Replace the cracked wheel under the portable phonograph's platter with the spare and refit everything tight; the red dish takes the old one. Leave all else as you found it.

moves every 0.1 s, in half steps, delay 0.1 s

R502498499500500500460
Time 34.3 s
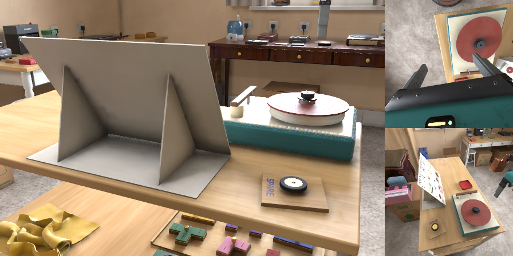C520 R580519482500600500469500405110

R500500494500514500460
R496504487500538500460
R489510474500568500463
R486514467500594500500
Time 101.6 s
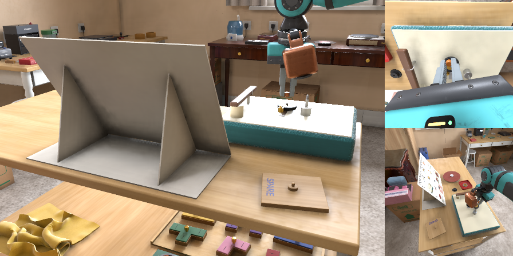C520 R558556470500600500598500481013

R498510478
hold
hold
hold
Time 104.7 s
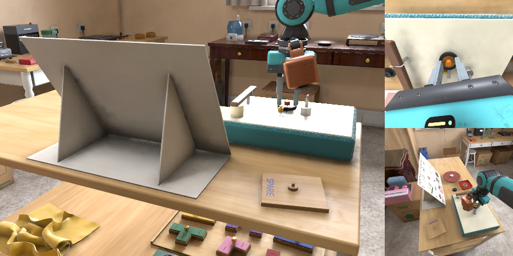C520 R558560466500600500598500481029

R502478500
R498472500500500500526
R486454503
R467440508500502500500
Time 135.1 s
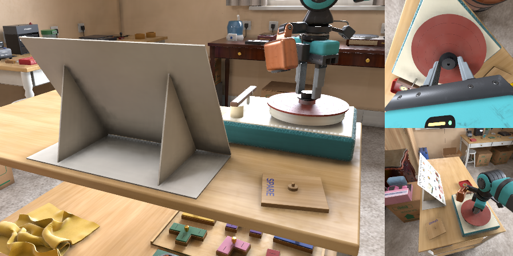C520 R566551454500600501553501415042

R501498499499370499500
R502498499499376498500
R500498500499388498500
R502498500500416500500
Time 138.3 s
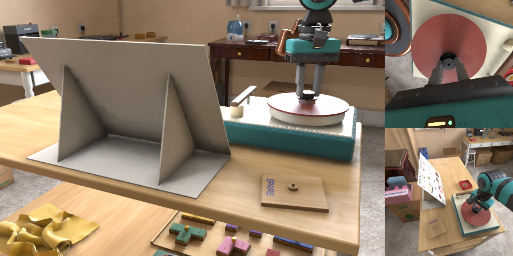C520 R566551454500600500400500504029

R501498498500628500500
R501498497500630500500
R500498497500630500500
R501498499500624500500
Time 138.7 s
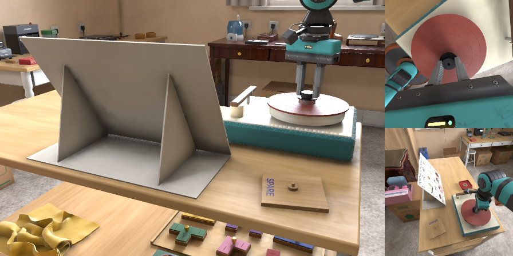C520 R566552454500600500432500573029

R501498498500612500500
R501498498500586500500
R500498498500550500500
hold
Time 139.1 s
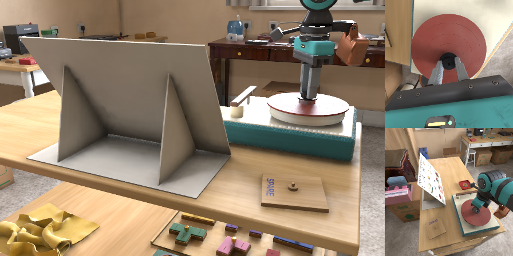C520 R566552454500600500494500600029

hold
hold
R500498498500498500514
R500498498500498500513
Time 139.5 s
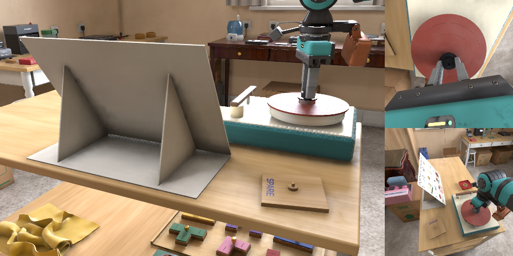C520 R566552454500600500503500600029

hold
hold
R502498500500494500500
R502498500500466500500
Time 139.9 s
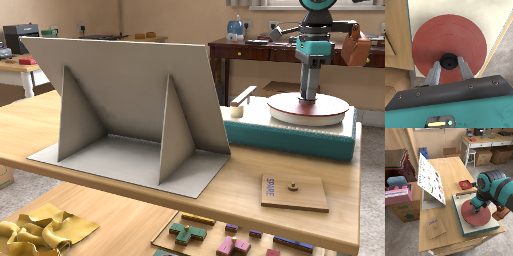C520 R566552454500600500502500600042

R502498500500432500500
R502496500500398502500
R502496498500380502500
R503498499500370500500
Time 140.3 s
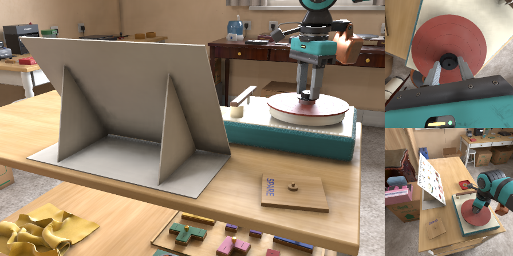C520 R566552454500600500461500592042

R503498499502366501500
R503498500502366501500
R503498500501366502500
R502498499500366500500
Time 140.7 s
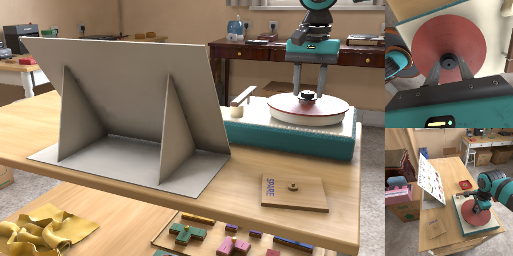C520 R566551454500600500403500526042

R502498499500366500500
R502498500500366500500
R502498500500368502500
R503498499499368502500
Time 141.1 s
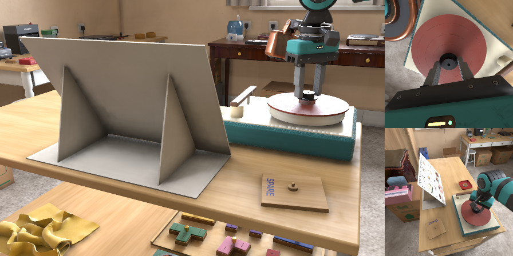C520 R566552454500600500410500457042

R501498498500366500500
R501496499501366501500
R500498500501366502500
R503498501500368500500
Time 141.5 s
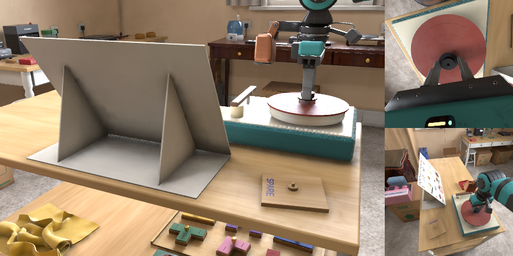C520 R566552454500600500469500405042

R502498500500366500500
R502498500500366500500
R502496500500366500500
R502498501500366500500
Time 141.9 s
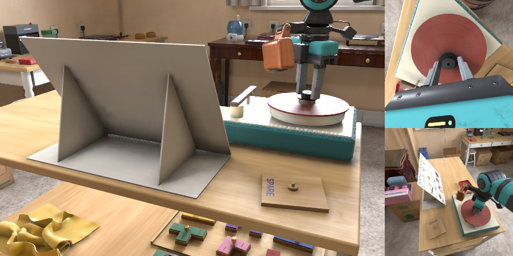C520 R566552454500600501548501412042

R503498499498366499500
R501498499499366499500
R502498499500370500500
R502498499500378500500
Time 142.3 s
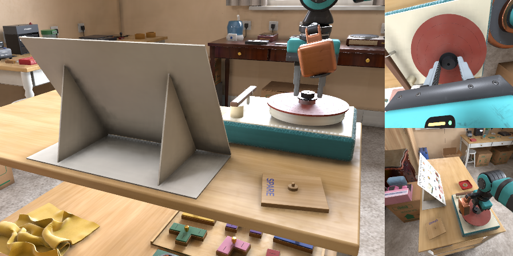C520 R566552454500600500597500474042

R502498500500394500500
R502498500500430498500
hold
hold
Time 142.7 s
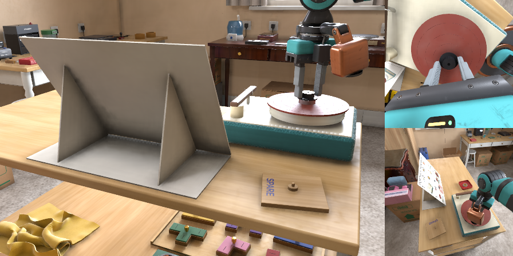C520 R566552454500600500595500532042

R503496499500500500460
R503496499500500500460
R503498499500500500461
R500498500
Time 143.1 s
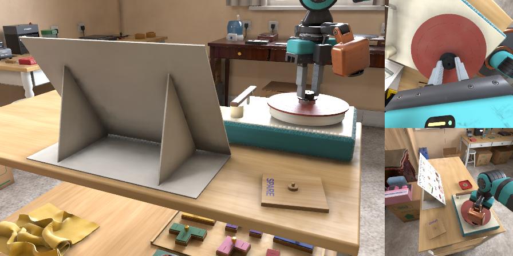C520 R566552454500600500595500532028

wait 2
R500498500502534501500
R500498500502568501500
R500498500501604502500
R502498500500620502500
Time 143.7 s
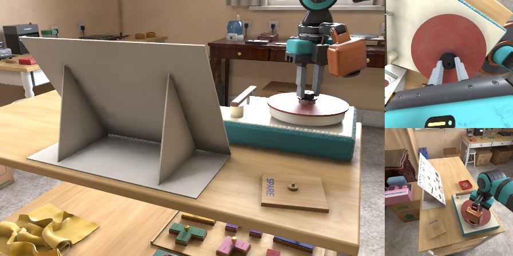C520 R566552454500600500599500517028

R502498500500628502500
R502498500500630502500
R502498499501630502500
R502498499501632502500
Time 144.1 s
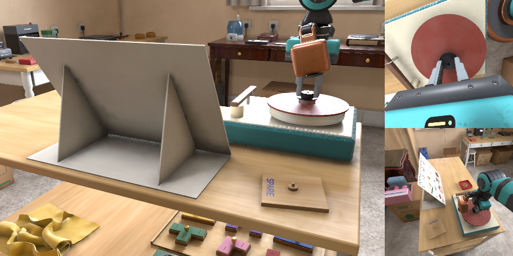C520 R566552454501600500584500446028

R501498499501632501500
R503498499502632501500
R503498499501630503500
R502498498502630502500
